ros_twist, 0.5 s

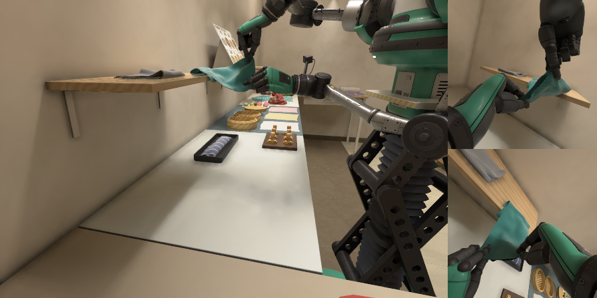R 454 -131 423, 5 -26 -96, 99 -14 9, 0, tips 4 42 123, 18 45 123, 6 45 63, -10 43 56, -22 42 51. L 447 -86 341, 85 -40 -34, -53 -66 -53, 0, tips 16 -40 126, 18 -54 126, 7 -43 66, -10 -41 59, -21 -39 53. Base. Camera 426 741 406, 12 -94 -33, -99 -12 0

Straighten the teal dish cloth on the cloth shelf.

right_twist: {linear: {x: 0.019, y: -0.011, z: 0.023}, angular: {x: 0.28, y: -0.19, z: 0.09}}
right_gripper: {position: 0.000}
right_thumb: {thumb_x: 0.000, thumb_y: 0.000, thumb_z: 0.000}
right_index: {index_x: 0.000, index_y: 0.000, index_z: 0.000}
right_middle: {middle_x: 0.000, middle_y: 0.000, middle_z: 0.000}
right_ring: {ring_x: 0.000, ring_y: 0.000, ring_z: 0.000}
right_little: {little_x: 0.000, little_y: 0.000, little_z: 0.000}
left_twist: {linear: {x: 0.024, y: 0.015, z: 0.049}, angular: {x: 0.21, y: 0.12, z: -0.24}}
left_gripper: {position: 0.000}
left_thumb: {thumb_x: 0.000, thumb_y: 0.000, thumb_z: 0.000}
left_index: {index_x: 0.000, index_y: 0.000, index_z: 0.000}
left_middle: {middle_x: 0.000, middle_y: -0.002, middle_z: -0.005}
left_ring: {ring_x: -0.002, ring_y: -0.002, ring_z: -0.002}
left_little: {little_x: -0.001, little_y: -0.002, little_z: -0.002}
cmd_vel: {linear: {x: 0.000, y: 0.000}, angular: {z: 0.000}}
